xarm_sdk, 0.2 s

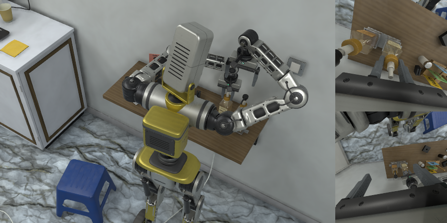R 232 -205 516, 0 0 -100, 0 100 0, 110. L 431 -117 191, -1 0 -100, -5 100 0, 35. Base. Camera -1051 -462 1660, 62 29 -73, 44 -90 2
right.set_servo_cartesian([232.2, -205.2, 515.9, -180.0, 0.0, -180.0])
right.set_gripper_position(850)
left.set_servo_cartesian([431.2, -117.3, 191.5, -179.9, -0.4, -177.0])
left.set_gripper_position(270)
base.move(0.0, 0.0, 0.0)

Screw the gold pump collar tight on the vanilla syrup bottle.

right.set_servo_cartesian([232.2, -205.4, 515.9, -180.0, 0.0, -180.0])
left.set_servo_cartesian([431.2, -118.2, 190.6, -180.1, 0.2, -204.5])
left.set_gripper_position(0)
base.move(-0.1, 0.0, 0.0)
